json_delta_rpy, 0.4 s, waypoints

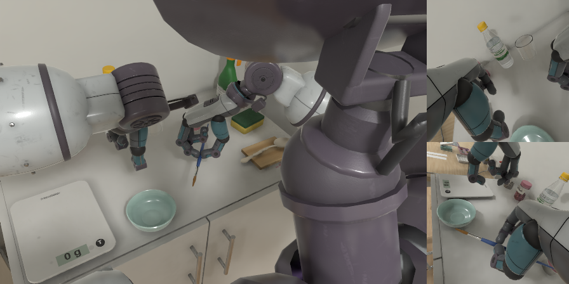R 576 -184 83, -15 14 -98, 66 75 0, 0, tips 25 45 134, 27 67 136, 9 56 79. L 607 -19 131, 0 1 -100, -100 -4 0, 23, tips 24 -28 133, 25 -89 135, 9 -55 93. Camera 70 162 639, 62 -47 -64, -54 -83 8

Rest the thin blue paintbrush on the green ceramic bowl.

{"right": {"position": {"x": -30.2, "y": 90.5, "z": -6.2}, "rotation": {"roll": -0.1, "pitch": -0.4, "yaw": -5.2}, "thumb": {"thumb_x": 0.9, "thumb_y": 5.1, "thumb_z": -2.1}, "index": {"index_x": 1.1, "index_y": -5.6, "index_z": -3.2}, "middle": {"middle_x": 0.0, "middle_y": 0.0, "middle_z": -0.1}}, "left": {"position": {"x": 8.1, "y": 98.1, "z": 9.6}, "rotation": {"roll": 0.0, "pitch": 0.2, "yaw": -1.5}, "grip": 0.20, "thumb": {"thumb_x": 0.0, "thumb_y": 0.9, "thumb_z": 0.3}, "index": {"index_x": 0.0, "index_y": -0.1, "index_z": -0.1}, "middle": {"middle_x": 0.0, "middle_y": -0.1, "middle_z": -0.2}}}
